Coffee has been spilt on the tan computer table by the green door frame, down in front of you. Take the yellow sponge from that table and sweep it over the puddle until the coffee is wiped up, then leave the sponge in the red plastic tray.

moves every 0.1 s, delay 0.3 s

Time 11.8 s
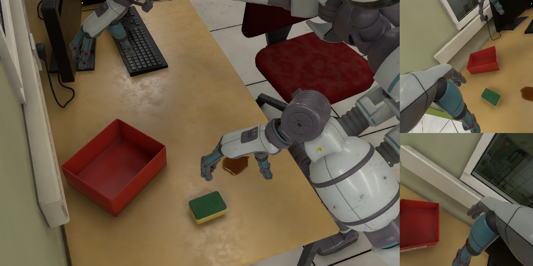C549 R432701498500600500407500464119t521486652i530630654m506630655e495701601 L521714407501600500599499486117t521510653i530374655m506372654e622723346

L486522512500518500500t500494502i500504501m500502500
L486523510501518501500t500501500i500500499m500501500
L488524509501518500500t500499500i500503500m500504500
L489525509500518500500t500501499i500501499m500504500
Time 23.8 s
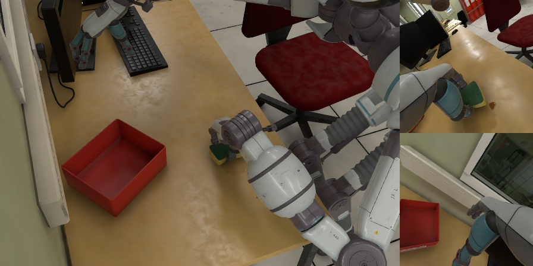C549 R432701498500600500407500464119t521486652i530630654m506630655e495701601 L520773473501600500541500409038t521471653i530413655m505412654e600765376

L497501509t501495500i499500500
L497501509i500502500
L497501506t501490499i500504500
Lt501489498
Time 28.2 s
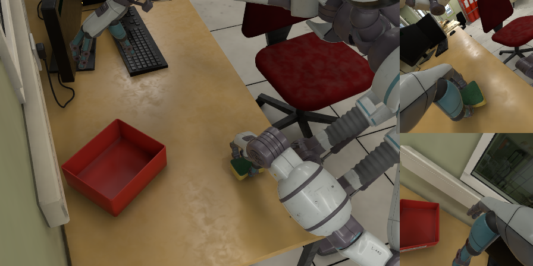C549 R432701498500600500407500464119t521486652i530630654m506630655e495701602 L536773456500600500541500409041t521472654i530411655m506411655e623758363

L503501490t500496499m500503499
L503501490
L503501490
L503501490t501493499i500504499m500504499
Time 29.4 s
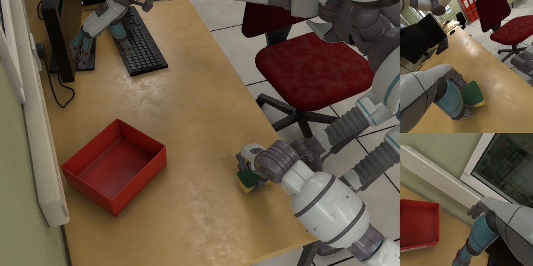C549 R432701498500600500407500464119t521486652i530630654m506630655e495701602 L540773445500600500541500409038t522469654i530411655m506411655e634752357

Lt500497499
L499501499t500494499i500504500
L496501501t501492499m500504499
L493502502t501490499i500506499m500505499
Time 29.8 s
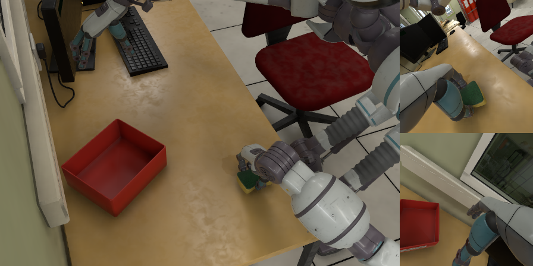C549 R432701498500600500407500464119t521486652i530630654m506630655e495701601 L541773445500600500541500409042t521472653i530410655m506411655e634752357

L491502504
L490502505t500492499m500504499
L490501506t499493499i500503500
L490501506500500501500t499494499i500502500m500502500
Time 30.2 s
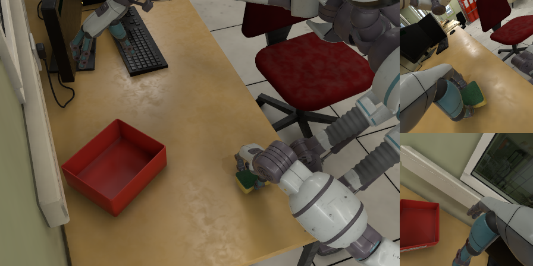C549 R432701498500600500407500464119t521486652i530630654m506630655e495701601 L538773446500600500541500409040t522472654i530412655m506412655e631754358

L490502506t499495500
L492502506i500502499
L494502507t500495499i499501499m500502499
L495502508
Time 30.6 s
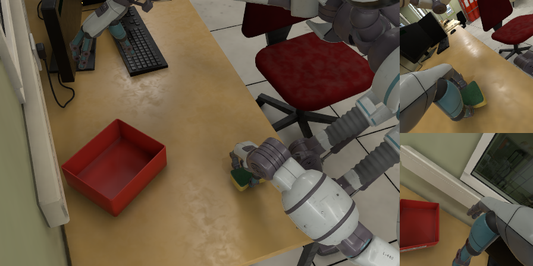C549 R432701498500600500407500464119t521486652i530630654m506630655e495701601 L535773448500600500541500409041t522473654i530412655m506412655e627755360

L495501508t500493499i500501500
L496501508t500492499i500503500
L497501509t500488498i500505499m500504499
L497501509t500484497i500508499m500505499
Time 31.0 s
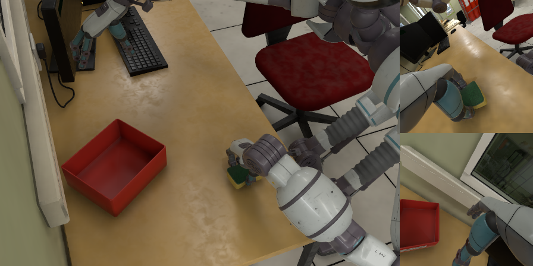C549 R432701498500600500407500464119t521486652i530630654m506630655e495701601 L532773451500600499541500409044t522475654i530411654m506412655e623757362

L496502508
L496501508
L497501508t501490498i500504499
L497501508t501493499i500502499m500502499
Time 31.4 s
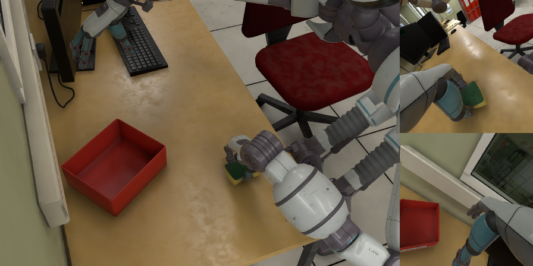C549 R432701498500600500407500464119t521486652i530630654m506630655e495701601 L531773454500600500541500409038t521471653i530414654m506413655e620758363

L497502508t501495500i500501500
L497502508t500496500i500501500m500502500
L496502508t500495499i500501500m500502500
L496502508t501494499i500501500
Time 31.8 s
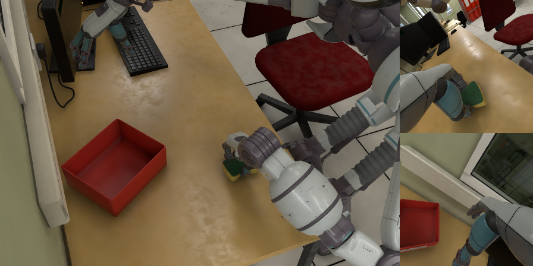C549 R432701498500600500407500464119t521486652i530630654m506630655e495701601 L530773457500600500541500409039t521472653i530413654m506412654e617760365

L496502508t501494499
L497502508
L497502509t500492499i500502500
L497502509t501490499i500503499m500503499
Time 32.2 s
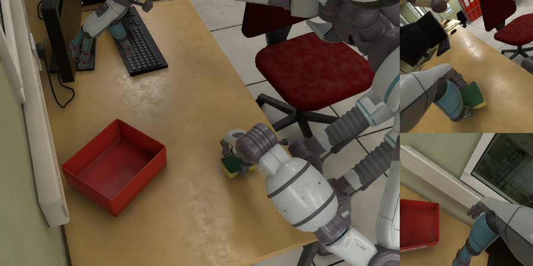C549 R432701498500600500407500464119t521486652i530630654m506630655e495701601 L528773460500600500541500409042t521474654i530412655m506412655e614761367

L496502508
L496501508
L496501508t501489499i500504500
L496502508
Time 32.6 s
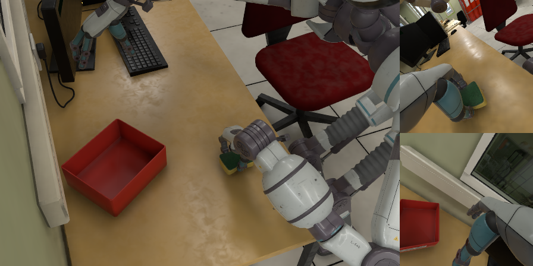C549 R432701498500600500407500464119t521486652i530630654m506630655e495701601 L527773464500600500541500409042t521474654i530412654m506412655e611762369

L497502508i500504500
L497502508t500492499i500502500
L497502508t500493499
L496502509t500494499i500501500m500502500
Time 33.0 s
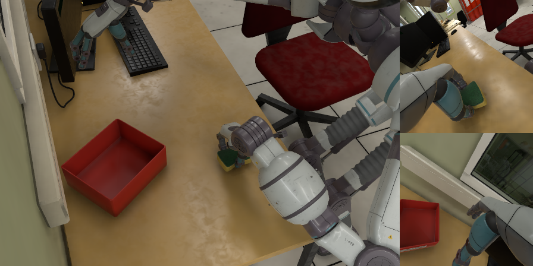C549 R432701498500600500407500464119t521486652i530630654m506630655e495701601 L526773467500600500541500409040t521473654i530413655m506412655e608763371

L496502509
L497501508t500494499i500501500
L497502508t500494499
L497502508m500502499
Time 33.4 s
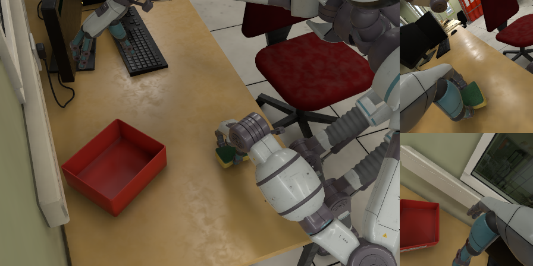C549 R432701498500600500407500464119t521486652i530630654m506630655e495701601 L524773470500600500541500409042t521474654i530412655m506412655e605764373

L497502508i500501499
L496501508
L496502508t501491499i500502499
L496502508t501488498i500505499m500504499
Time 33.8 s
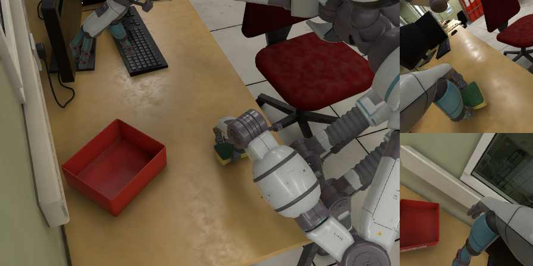C549 R432701498500600500407500464119t521486652i530630654m506630655e495701601 L523773473500600500541500409044t521475654i530412655m506412655e602765375

L497501508t501484498i500507499m500505499
L497501508t502482497i500509499m500506499
hold
L499501502t501489498i500505499m500504499
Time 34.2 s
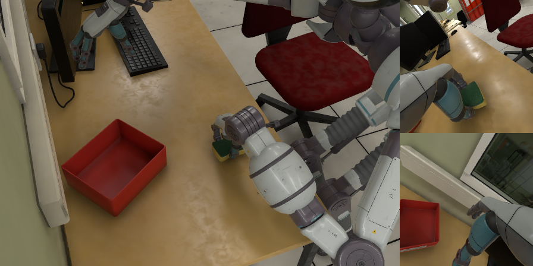C549 R432701498500600500407500464119t521486652i530630654m506630655e495701601 L522773476500600500541500409041t521473653i530412654m506412655e599766378

Lt500493499i500502500m500503499
Lt500495499m500502499
L500499500t500497500i500501500
L500493500500499500500i500501500m500502500
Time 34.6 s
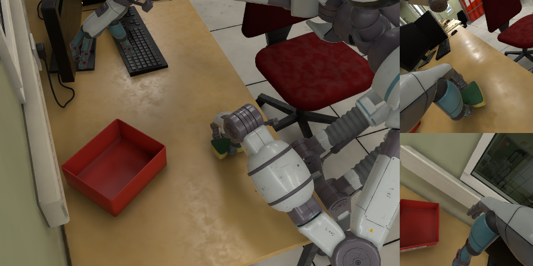C549 R432701498500600500407500464119t521486652i530630654m506630655e495701601 L521773478500600500541500409035t522469653i530414654m505413655e598766378

L500486500500498500500t500497500
L498480500500497500500i500501499
L496477500500497500500
L494475499500496500500
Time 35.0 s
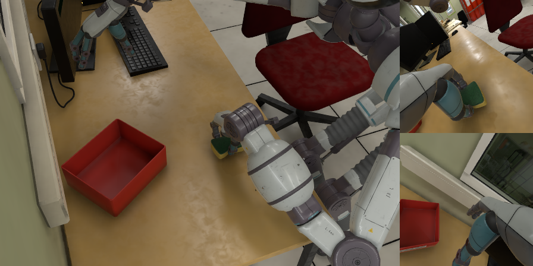C549 R432701498500600500407500464119t521486652i530630654m506630655e495701601 L521770478500600500543500410041t521473654i530412655m505412655e597765378

L492474497500496500500t500495499i500503500m500503499
L488473496500496500500i500503500
L484473495500496500500
L480473494500496500500
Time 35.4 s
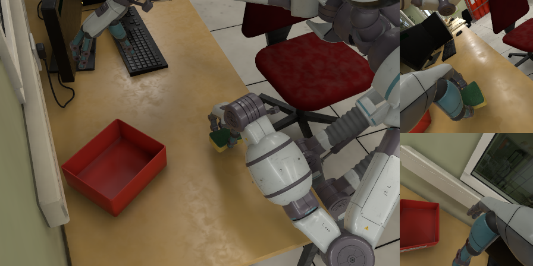C549 R432701498500600500407500464119t521486652i530630654m506630655e495701601 L519760477500600500547500412043t521474654i530410654m505411655e591761378

L478473493500496500500
L476475492500495500500
L473477492500495500500
L470480491500495500500t501493499
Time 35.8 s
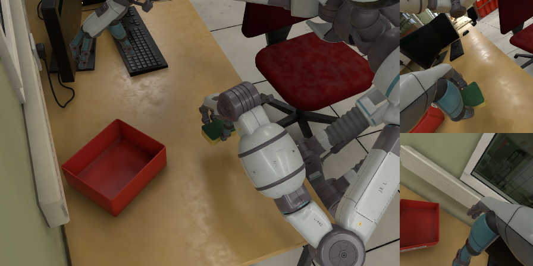C549 R432701498500600500407500464119t521486652i530630654m506630655e495701601 L511748475500600500552500415044t521475654i530410655m505411655e583755379

L467482490500495500500
L465485489500495500500
L464486488500495501500
L464489487499494501500t500493499i500504500
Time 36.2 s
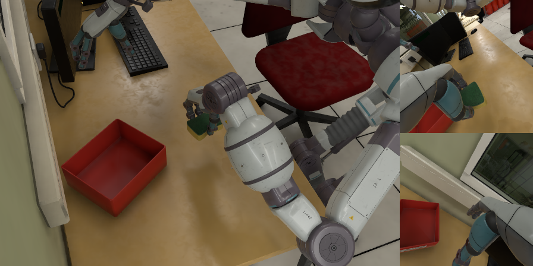C549 R432701498500600500407500464119t521486652i530630654m506630655e495701601 L499740471501600500559500419044t521474654i530410655m505411655e575749380

L464491487499494501500
L464492488500495501500
L463494487500495501500
L462496488500495501500i500503499
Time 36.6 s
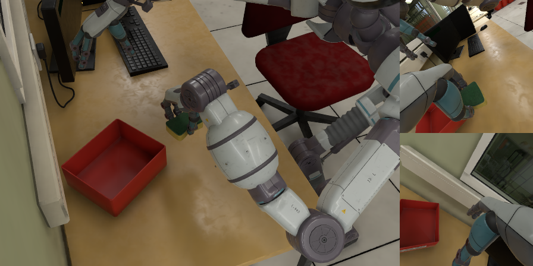C549 R432701498500600500407500464119t521486652i530630654m506630655e495701601 L484735465501600500565500424043t521474654i530410655m505411655e568743383

L463497490500494501500t500494499
L463499490500494501500
L464501490499495501500
L465504490499496501500t500493499
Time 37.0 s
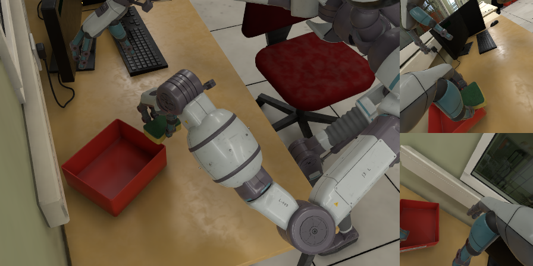C549 R432701498500600500407500464119t521486652i530630654m506630655e495701601 L468732460501600500570500429043t521474654i530411655m505411655e562739386

L467505490500495501500t500492499i500504500
L469507490500495501500
L471508490500496501500
L473510492500496501500
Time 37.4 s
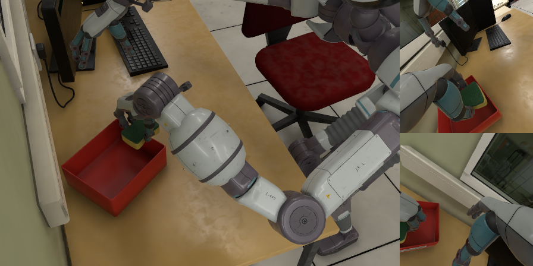C549 R432701498500600500407500464119t521486652i530630654m506630655e495701601 L453733456501600500575500434043t521474654i530410655m505411655e556735390

L476513492500496501500t500493499i500503499
L481516493499496501500
L485517495499497501500t500494499
L490518498500497501500
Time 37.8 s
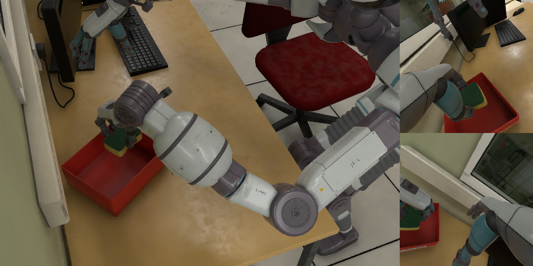C549 R432701498500600500407500464119t521486652i530630654m506630655e495701601 L442738452501600501579500438043t521474654i530411655m505411655e553733394

L495517499500497501500
L498511499
Lt501493499
hold
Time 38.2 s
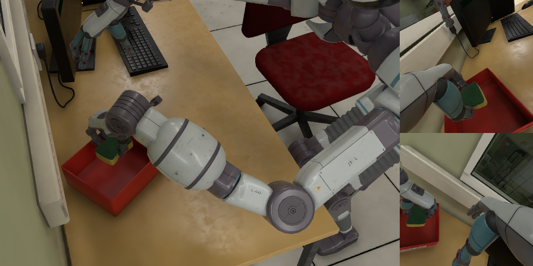C549 R432701498500600500407500464119t521486652i530630654m506630655e495701601 L437745450501600500581500442043t521474654i530411655m505411655e553736396

hold
L500506500t500492499
L501512500
L501517500
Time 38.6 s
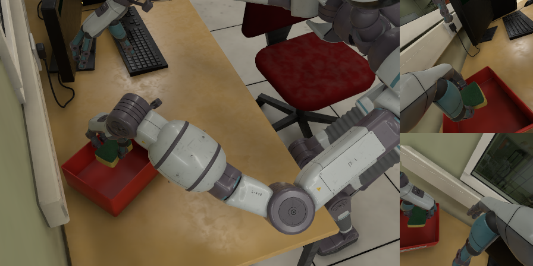C549 R432701498500600500407500464119t521486652i530630654m506630655e495701602 L437746450500600500582500442043t521474654i530411655m505411655e553736396

L500518500
L501519501
L502521501t500493499e506508498
L501522500t500494499
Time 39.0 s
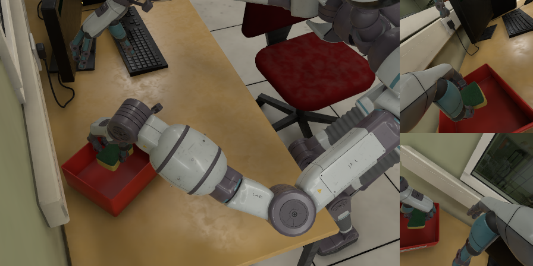C549 R432701498500600500407500464119t521486652i530630654m506630655e495701602 L437752450500600500582500442043t521474654i530411655m505411655e554739396

L500522499
L500522501
L500520501
L499516501t500493499
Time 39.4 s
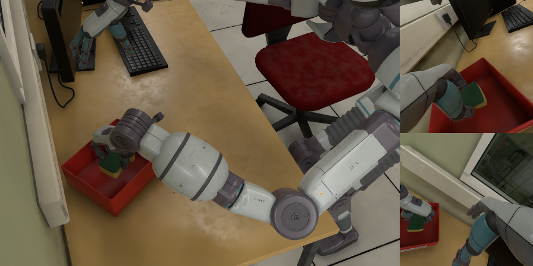C549 R432701498500600500407500464119t521486652i530630654m506630655e495701602 L438761450500600500582500442043t521474654i530411655m505411655e557743396

L499513501
L500508501
hold
hold
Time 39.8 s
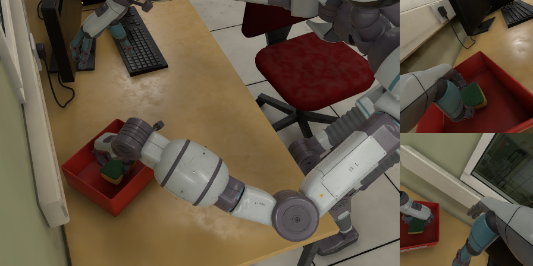C549 R432701498500600500407500464119t521486652i530630654m506630655e495701602 L437768451500600500582500442043t521474654i530411655m505411655e558746397

hold
L500501500
L500503500
L500504500
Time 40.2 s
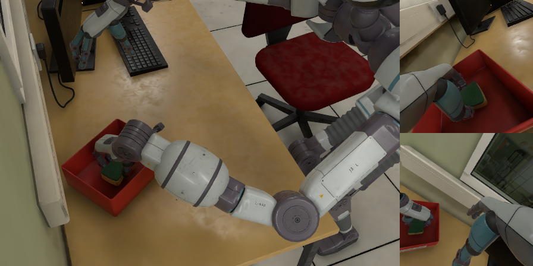C549 R432701498500600500407500464119t521486652i530630654m506630655e495701602 L437769451500600500582500442043t521474654i530411655m505411655e558747397

L500503500
L500502500
L500503500
L500503500
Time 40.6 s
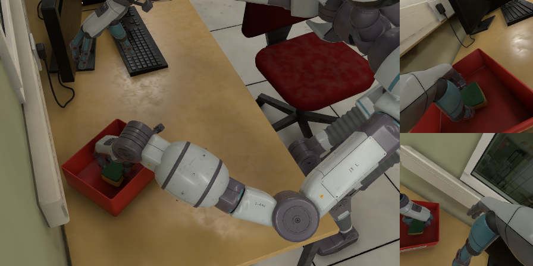C549 R432701498500600500407500464119t521486652i530630654m506630655e495701602 L437770451500600500582500442043t521474654i530411655m505411655e559747397

L500503500
L500502500
hold
Lt501492499i500504499
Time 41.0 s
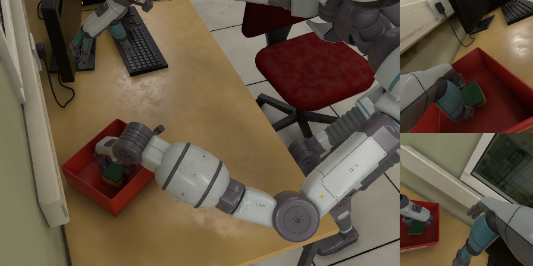C549 R432701498500600500407500464119t521486652i530630654m506630655e495701602 L437771451500600500582500442043t521474654i530411655m505411655e559748397

hold
hold
Lt500499500i500497501m500497500
Lt500511500i500487501m500486500
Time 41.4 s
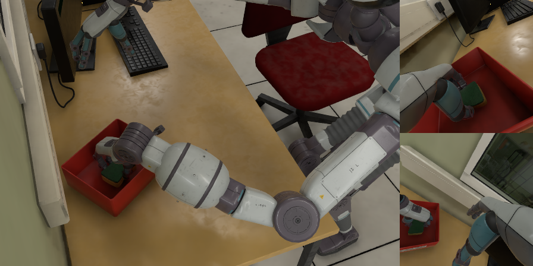C549 R432701498500600500407500464119t521486652i530630654m506630655e495701602 L437771451500600500582500442042t521474654i530411655m505411655e559748397

Lt500519499i500480500m501480499
Lt500519499i500482499m501482499
hold
Lt500505500i500497500m500497500
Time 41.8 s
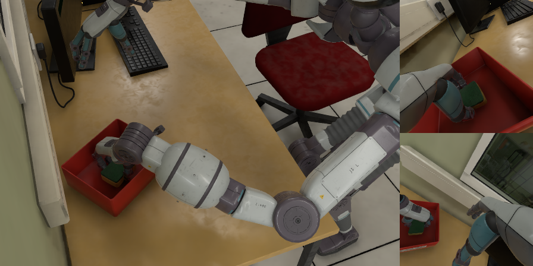C549 R432701498500600500407500464119t521486652i530630654m506630655e495701602 L438771451500600500582500442064t521483654i530399655m505399655e559748397

hold
Lt500499500i500501500
hold
hold
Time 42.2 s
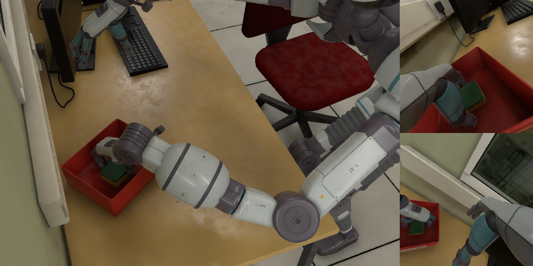C549 R432701498500600500407500464119t521486652i530630654m506630655e495701602 L437771451500600500582500442086t521495653i530389655m506389655e559748397

hold
L500493500
L501485500500501500500
L501479500
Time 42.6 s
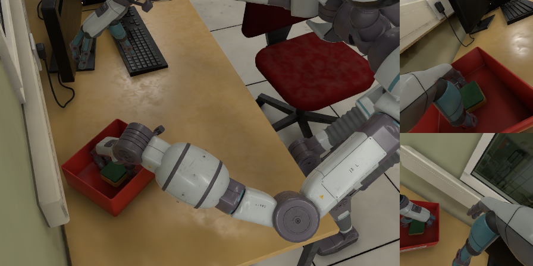C549 R432701498500600500407500464119t521486652i530630654m506630655e495701602 L437771451500600500582500442085t521494653i530390655m506389655e559748397

L501478500
L501476500
L500473500
L500471499
